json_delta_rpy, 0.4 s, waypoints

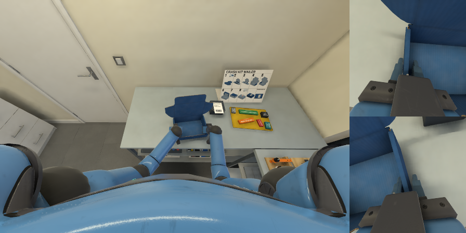R 523 -254 37, 50 2 -86, 2 -100 -1, 26. L 522 -6 38, 52 1 -86, 3 -100 0, 26. Base. Head 0 58. Camera 99 0 907, 53 0 -85, 0 -100 0

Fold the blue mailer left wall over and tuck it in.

{"right": {"position": {"x": 0.4, "y": -19.9, "z": -0.5}, "rotation": {"roll": -0.1, "pitch": 0.1, "yaw": -0.1}}, "left": {"position": {"x": -0.7, "y": -20.4, "z": -0.6}, "rotation": {"roll": -0.1, "pitch": 0.1, "yaw": -0.1}}, "base": {"forward": -0.1, "left": 0.0, "turn_left": 0.0}}
